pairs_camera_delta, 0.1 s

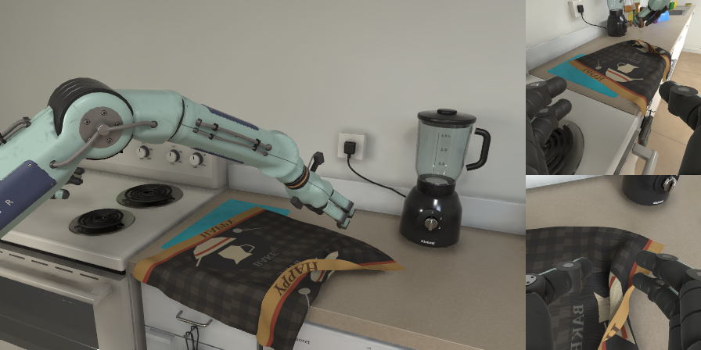R 165 93 1022, 51 49 71, 71 23 -67, 49, tips 0 -37 177, 15 35 178, -15 35 178. L -494 23 1060, 95 21 24, 16 32 -93, 110, tips 0 67 177, 15 -65 178, -15 -65 178. Camera 569, 1 -95 -32

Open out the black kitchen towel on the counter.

R: position x=-24 y=-5 z=-6 rotation rx=-2.6 ry=-3.6 rz=+2.6 grip=+17 thumb thumb_x=+0 thumb_y=-10 thumb_z=+0 index index_x=+0 index_y=+10 index_z=+0 middle middle_x=+0 middle_y=+10 middle_z=+0 | L: position x=+0 y=+0 z=+0 rotation rx=+0.0 ry=-0.1 rz=+0.0 grip=+1 thumb thumb_x=+0 thumb_y=+0 thumb_z=+0 index index_x=+0 index_y=+0 index_z=+0 middle middle_x=+0 middle_y=+0 middle_z=+0
